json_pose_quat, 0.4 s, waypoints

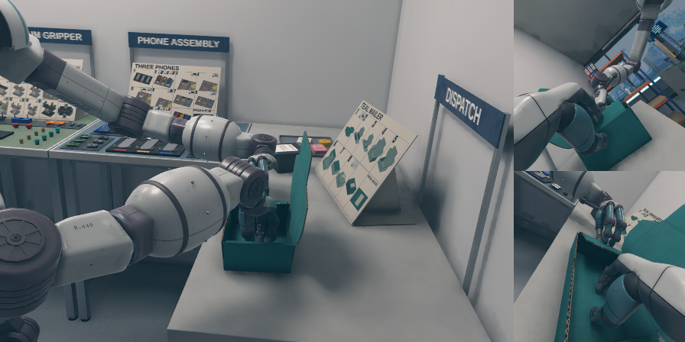R 743 6 875, 7 3 -100, 44 90 6, 36, tips 21 30 153, 30 86 154, 6 86 154. L 747 160 930, 8 -76 -64, 8 65 -76, 30, tips 22 -35 152, 30 -86 155, 6 -84 154. Base. Camera 706 -994 1447, 2 93 -36, 100 -1 4
{"right": {"position": [0.743, 0.006, 0.875], "rotation": [0.030, 0.226, 0.973, 0.024], "gripper": 0.036, "thumb": [0.021, 0.030, 0.153], "index": [0.030, 0.086, 0.154], "middle": [0.006, 0.086, 0.154]}, "left": {"position": [0.747, 0.160, 0.930], "rotation": [0.053, 0.017, 0.906, -0.420], "gripper": 0.030, "thumb": [0.022, -0.035, 0.152], "index": [0.030, -0.086, 0.155], "middle": [0.006, -0.084, 0.154]}, "base": [0.000, 0.000, 0.000]}

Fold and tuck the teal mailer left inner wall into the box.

{"right": {"position": [0.743, 0.007, 0.864], "rotation": [0.030, 0.227, 0.973, 0.032], "gripper": 0.034, "thumb": [0.025, 0.032, 0.154], "middle": [0.006, 0.087, 0.154]}, "left": {"position": [0.748, 0.157, 0.912], "rotation": [0.051, 0.014, 0.924, -0.378], "gripper": 0.026, "thumb": [0.022, -0.037, 0.152], "index": [0.030, -0.082, 0.154], "middle": [0.006, -0.083, 0.154]}}
